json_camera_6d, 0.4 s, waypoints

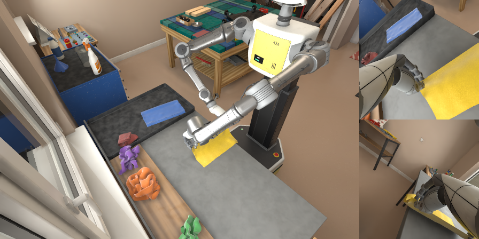R 285 40 1322, 26 84 48, 54 29 -79, 0, tips 18 46 133, 24 61 135, 7 60 135, -11 56 131. L 88 158 1229, 26 83 49, 54 30 -79, 0, tips 18 -44 133, 25 -58 135, 7 -60 135, -11 -54 132. Base. Camera 1061, -7 -69 -72
{"right": {"position": [0.285, 0.040, 1.322], "rotation": [0.801, -0.465, 0.378, 0.541, 0.290, -0.790], "gripper": 0.000, "thumb": [0.018, 0.046, 0.133], "index": [0.024, 0.061, 0.135], "middle": [0.007, 0.060, 0.135], "ring": [-0.011, 0.056, 0.131]}, "left": {"position": [0.088, 0.158, 1.229], "rotation": [0.800, -0.472, 0.371, 0.540, 0.295, -0.789], "gripper": 0.000, "thumb": [0.018, -0.044, 0.133], "index": [0.025, -0.058, 0.135], "middle": [0.007, -0.060, 0.135], "ring": [-0.011, -0.054, 0.132]}, "base": [0.000, 0.000, 0.000]}

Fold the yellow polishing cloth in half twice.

{"right": {"position": [0.263, 0.041, 1.370], "rotation": [0.799, -0.468, 0.377, 0.507, 0.188, -0.841], "gripper": 0.000, "thumb": [0.019, 0.061, 0.127], "index": [0.023, 0.051, 0.131], "middle": [0.007, 0.055, 0.133], "ring": [-0.011, 0.058, 0.131]}, "left": {"position": [0.066, 0.161, 1.277], "rotation": [0.802, -0.466, 0.373, 0.503, 0.192, -0.842], "gripper": 0.001, "thumb": [0.019, -0.059, 0.127], "index": [0.023, -0.048, 0.131], "middle": [0.007, -0.054, 0.132], "ring": [-0.011, -0.054, 0.132]}, "base": [0.001, 0.000, 0.001]}
